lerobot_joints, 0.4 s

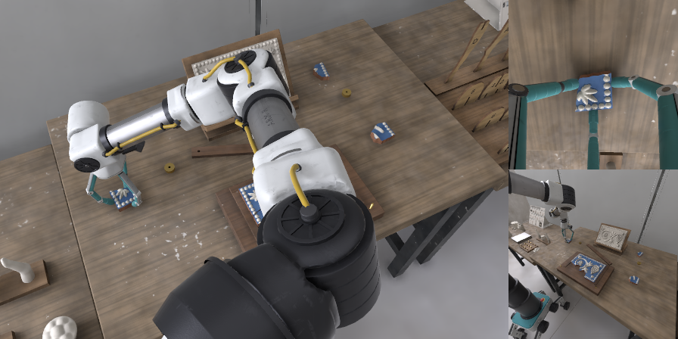R joints 68 35 -101 86 71 -66 -77, 586 -182 16, 0 0 -100, -70 72 0, 51, tips 0 -29 199, 29 18 199, -27 16 199. Torso joints 528. Base. Camera -50 -49 997, 40 -37 -84, -68 -74 0
{"j1.pos": 67.6, "j2.pos": 34.7, "j3.pos": -100.9, "j4.pos": 86.0, "j5.pos": 71.5, "j6.pos": -65.8, "j7.pos": -77.1, "grip.pos": 29, "thumb_x.pos": 0.0, "thumb_y.pos": -29.3, "thumb_z.pos": 198.6, "index_x.pos": 29.3, "index_y.pos": 18.1, "index_z.pos": 199.4, "middle_x.pos": -27.2, "middle_y.pos": 16.1, "middle_z.pos": 199.3, "t1.pos": 527.7, "forward.pos": 0.0, "left.pos": 0.0, "turn_left.pos": 0.0}

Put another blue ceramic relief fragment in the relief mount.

{"j1.pos": 70.6, "j2.pos": 40.6, "j3.pos": -99.7, "j4.pos": 96.2, "j5.pos": 71.7, "j6.pos": -69.9, "j7.pos": -74.1, "grip.pos": 20, "thumb_x.pos": 0.0, "thumb_y.pos": -14.1, "thumb_z.pos": 194.7, "index_x.pos": 7.2, "index_y.pos": 4.1, "index_z.pos": 192.4, "middle_x.pos": -6.1, "middle_y.pos": 4.1, "middle_z.pos": 193.1, "t1.pos": 527.7, "forward.pos": -0.1, "left.pos": 0.0, "turn_left.pos": 0.0}
